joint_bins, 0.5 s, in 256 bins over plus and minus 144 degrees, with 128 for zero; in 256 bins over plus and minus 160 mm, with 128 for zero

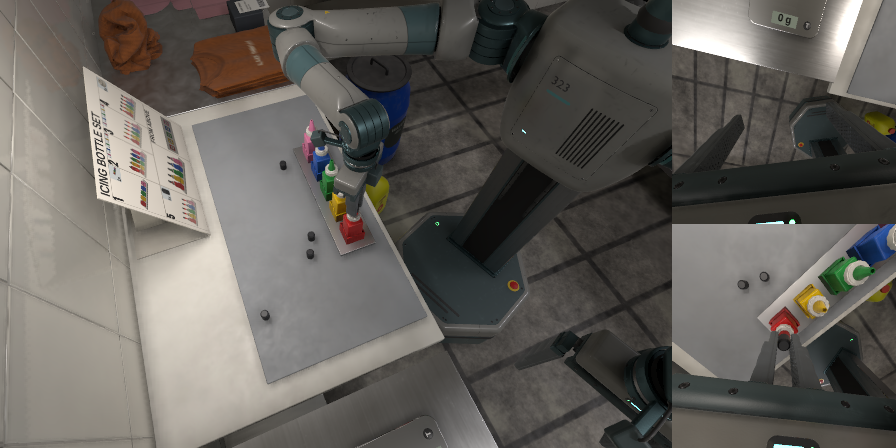R joints 82 51 -78 128 -91 97 148, 476 -234 160, 0 0 -100, -95 -32 0, 18. L joints 88 46 -63 110 -83 114 -114, 551 262 297, 0 0 -100, 0 -100 0, 128. Torso joints 718. Base. Camera 826 55 876, -35 -35 -87, -73 69 2

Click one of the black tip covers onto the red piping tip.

128 128 128 128 128 128 128 24 128 128 128 128 128 128 128 255 128 128 128 128
